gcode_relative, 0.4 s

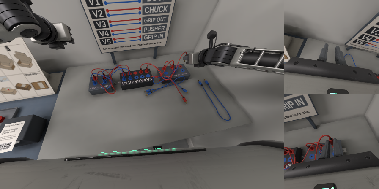R 555 -283 129, 79 13 -60, 18 -98 2, 11. L 555 300 238, 75 13 -64, 17 -98 0, 23. Base. Head -3 57. Camera 110 -4 465, 54 -3 -84, -6 -100 0

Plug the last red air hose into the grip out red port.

T1 G91 G1 X10.7 Y1.0 Z-35.3 A2.0 B-6.9 C-1.8 S0.0
